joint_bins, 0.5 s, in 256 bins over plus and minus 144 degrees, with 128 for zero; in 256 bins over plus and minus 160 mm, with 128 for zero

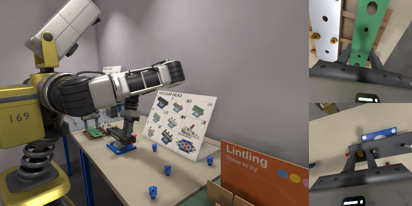R joints 99 18 -108 104 -70 73 -91, 334 -14 100, -24 4 -97, 16 99 0, 30. L joints 101 82 -123 113 82 -69 -68, 347 392 30, 0 0 -100, -99 16 0, 55. Torso joints 409. Base. Camera -137 -681 405, 70 69 -20, 70 -71 -5

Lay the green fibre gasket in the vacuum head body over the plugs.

130 129 130 128 131 130 129 70 130 130 131 130 130 123 127 104 128 128 128 128
